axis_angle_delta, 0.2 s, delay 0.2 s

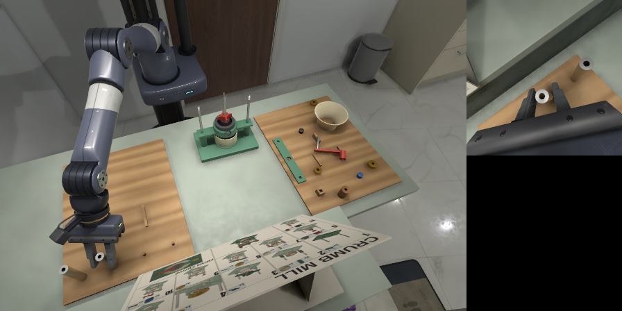R 782 -299 918, 53 -22 -82, -38 -93 0, 32. Base. Camera 1039 -62 1582, -53 22 -82, 38 93 0

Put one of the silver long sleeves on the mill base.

position: 0.0 0.0 0.0; rotation: 0.04 0.14 -0.99 0.5; gripper: 2.3
base: 0.0 0.0 0.0
